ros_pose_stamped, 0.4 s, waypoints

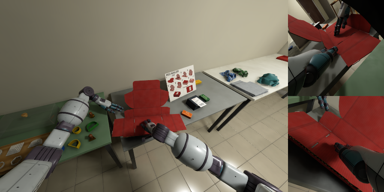R 510 -51 778, -6 -1 -100, 98 21 -6, 35, tips 72 128 92, 37 177 120, 6 190 126. L 708 322 819, 1 -1 -100, -7 100 -1, 35, tips 72 -128 91, 37 -177 119, 6 -190 126. Base. Head 0 42. Camera 155 0 1516, 74 0 -67, 0 -100 0
right_pose: {position: {x: 0.5103, y: -0.0510, z: 0.7777}, orientation: {x: -0.628, y: -0.778, z: 0.024, w: 0.019}}
right_gripper: {position: 0.0350}
right_thumb: {thumb_x: 0.0721, thumb_y: 0.1280, thumb_z: 0.0916}
right_index: {index_x: 0.0375, index_y: 0.1772, index_z: 0.1196}
right_middle: {middle_x: 0.0063, middle_y: 0.1897, middle_z: 0.1255}
left_pose: {position: {x: 0.7078, y: 0.3216, z: 0.8190}, orientation: {x: -0.034, y: 0.999, z: -0.004, w: 0.003}}
left_gripper: {position: 0.0351}
left_thumb: {thumb_x: 0.0724, thumb_y: -0.1280, thumb_z: 0.0915}
left_index: {index_x: 0.0374, index_y: -0.1774, index_z: 0.1192}
left_middle: {middle_x: 0.0064, middle_y: -0.1895, middle_z: 0.1257}
base: {forward: 0.0000, left: 0.0000, turn_left: 0.000}
head: {pan: -0.002, tilt: 0.735}

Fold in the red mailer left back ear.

right_pose: {position: {x: 0.5079, y: -0.0529, z: 0.7687}, orientation: {x: -0.629, y: -0.774, z: 0.050, w: 0.042}}
right_gripper: {position: 0.0197}
right_thumb: {thumb_x: 0.0724, thumb_y: 0.1278, thumb_z: 0.0917}
right_index: {index_x: 0.0377, index_y: 0.1777, index_z: 0.1193}
right_middle: {middle_x: 0.0062, middle_y: 0.1767, middle_z: 0.1386}
left_pose: {position: {x: 0.7233, y: 0.3222, z: 0.7922}, orientation: {x: -0.032, y: 0.999, z: 0.000, w: 0.003}}
left_gripper: {position: 0.0349}
left_thumb: {thumb_x: 0.0723, thumb_y: -0.1282, thumb_z: 0.0916}
left_index: {index_x: 0.0375, index_y: -0.1773, index_z: 0.1194}
left_middle: {middle_x: 0.0064, middle_y: -0.1892, middle_z: 0.1258}
base: {forward: -0.0002, left: 0.0000, turn_left: 0.000}
